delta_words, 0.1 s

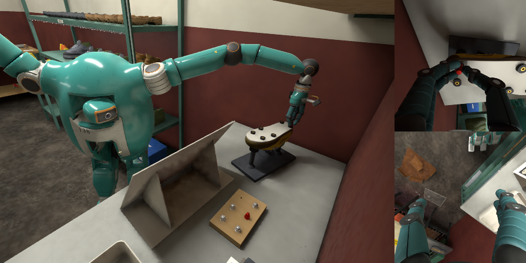R -673 132 438, 0 100 0, 100 0 7, 126, tips 0 -75 146, 12 74 147, -12 74 147. L 438 400 784, 1 100 0, -79 1 -61, 4, tips 0 12 144, 12 -8 144, -12 -11 146. Base. Camera 600, 2 51 86, 100 -4 0

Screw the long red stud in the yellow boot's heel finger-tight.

R right 0 L away 1 cw 25 close 4t500481490i500508497m500515493 B500500500
